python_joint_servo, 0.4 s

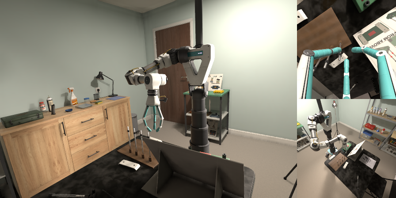R joints 66 35 -84 115 63 -89 48, 520 -67 934, 9 2 -100, 86 50 9, 32, tips 0 -23 199, 19 11 199, -20 11 199. Torso joints 471. Camera 1170 476 1307, -74 -64 -22, -64 76 -8
arm.servo_j([1.148, 0.619, -1.468, 2.010, 1.104, -1.545, 0.846])
arm.gripper.move(0.032)
arm.move_thumb(0.000, -0.023, 0.199)
arm.move_index(0.019, 0.011, 0.199)
arm.move_middle(-0.020, 0.011, 0.199)
torso.move(0.471)

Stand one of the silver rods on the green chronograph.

arm.servo_j([1.182, 0.628, -1.437, 1.903, 1.235, -1.581, 0.725])
arm.gripper.move(0.033)
arm.move_index(0.020, 0.012, 0.199)
arm.move_middle(-0.020, 0.012, 0.200)
